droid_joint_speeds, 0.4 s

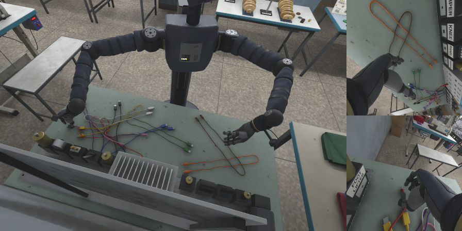R joints 70 80 -89 77 -128 82 -44, 436 -705 28, 24 -15 -96, -57 -82 -1, 11, tips 17 29 107, 18 65 108, 6 43 75, -10 40 66, -21 39 60. L joints 94 42 -100 75 -55 69 -68, 606 138 153, -5 -94 -34, -2 -34 94, 96, tips 15 12 123, 21 -106 124, 4 -106 125, -13 -107 122, -28 -104 102. Torso joints 657. Base. Camera 954 -179 862, -57 8 -82, 6 100 5

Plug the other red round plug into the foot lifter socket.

[0.16, -0.23, -0.13, -0.33, 0.20, 0.33, 0.34, 0.89, 0.000, 0.000, 0.000, 0.000, 0.000, 0.000, 0.000, 0.000, 0.000, 0.000, 0.000, 0.000, 0.000, 0.000, 0.000, 0.00, 0.00, 0.00, 0.00, 0.00, 0.00, 0.00, 0.00, 0.000, 0.000, 0.000, 0.000, 0.000, 0.000, 0.000, 0.000, 0.000, 0.000, 0.000, 0.000, 0.000, 0.000, 0.000, -0.003, 0.000, 0.000, 0.000]
